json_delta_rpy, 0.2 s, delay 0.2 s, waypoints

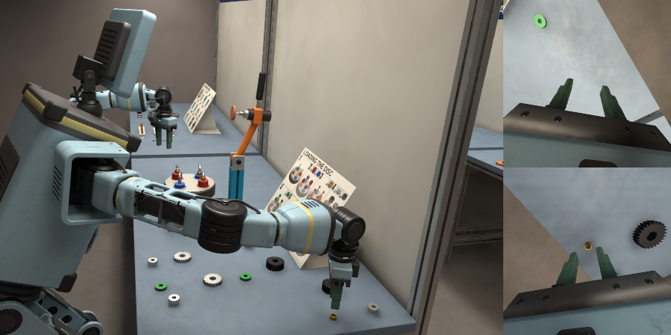R 531 -614 61, 0 0 -100, 66 75 0, 35. L 526 423 192, 0 0 -100, -30 95 0, 52. Base. Camera -208 -1250 719, 55 77 -32, 82 -56 6

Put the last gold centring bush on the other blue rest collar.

{"right": {"position": {"x": 0.8, "y": 0.7, "z": -7.5}, "rotation": {"roll": -0.1, "pitch": -0.1, "yaw": 0.0}}, "left": {"position": {"x": -0.1, "y": 0.8, "z": 1.3}, "rotation": {"roll": -0.2, "pitch": 0.0, "yaw": -0.7}}, "base": {"forward": -0.2, "left": -0.2, "turn_left": 0.0}}
